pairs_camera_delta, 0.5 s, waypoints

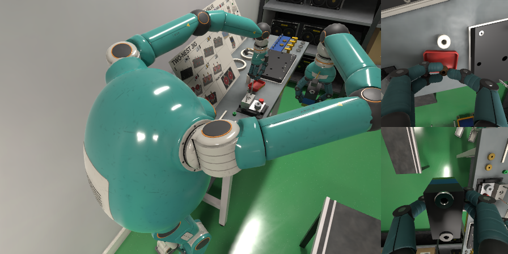R 424 -98 905, 2 70 71, -86 -35 37, 32, tips 0 -25 145, 12 24 146, -12 24 146. L 331 -245 1247, 12 68 72, 71 -57 42, 7, tips 0 13 129, 12 -11 130, -12 -10 131. Base. Camera 1619, -4 -71 -70

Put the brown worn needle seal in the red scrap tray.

R: position x=-1 y=-1 z=-1 grip=-15 thumb thumb_x=+0 thumb_y=+25 thumb_z=-10 index index_x=+0 index_y=-21 index_z=-7 middle middle_x=+0 middle_y=-23 middle_z=-9 | L: position x=+2 y=+31 z=+24 rotation rx=+0.0 ry=+0.1 rz=+0.0 grip=-2 thumb thumb_x=+0 thumb_y=-1 thumb_z=-1 index index_x=+0 index_y=+0 index_z=+0 middle middle_x=+0 middle_y=+0 middle_z=-1 | base forward=+0 left=+0 turn_left=+0.0
